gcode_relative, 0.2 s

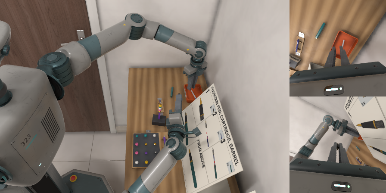R 541 390 226, -3 100 0, 28 1 -96, 9. L 606 635 76, 0 0 -100, 70 71 1, 17. Base. Camera 513 -307 978, -13 66 -74, 98 20 1

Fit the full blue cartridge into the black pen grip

T1 G91 G1 X0.0 Y0.0 Z0.0 A0.0 B0.0 C0.0 S0.0
T2 G91 G1 X-20.0 Y-6.6 Z5.7 A0.1 B0.0 C14.7 S16.5
